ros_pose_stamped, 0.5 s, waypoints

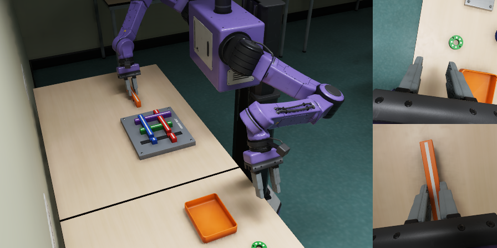R 378 -225 31, -3 38 -93, 100 8 0, 19. L 171 630 134, -3 42 -91, 100 7 0, 42. Base. Camera 633 1354 936, -25 -79 -57, -95 32 -3
right_pose: {position: {x: 0.3778, y: -0.2253, z: 0.0314}, orientation: {x: -0.667, y: -0.720, z: -0.129, w: 0.142}}
right_gripper: {position: 0.0188}
left_pose: {position: {x: 0.1710, y: 0.6301, z: 0.1338}, orientation: {x: -0.666, y: -0.714, z: -0.147, w: 0.157}}
left_gripper: {position: 0.0420}
base: {forward: 0.0000, left: 0.0000, turn_left: 0.000}

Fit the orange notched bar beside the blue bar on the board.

right_pose: {position: {x: 0.3821, y: -0.1998, z: 0.0902}, orientation: {x: -0.705, y: -0.683, z: -0.137, w: 0.133}}
right_gripper: {position: 0.0000}
left_pose: {position: {x: 0.1710, y: 0.6301, z: 0.1339}, orientation: {x: -0.666, y: -0.714, z: -0.147, w: 0.157}}
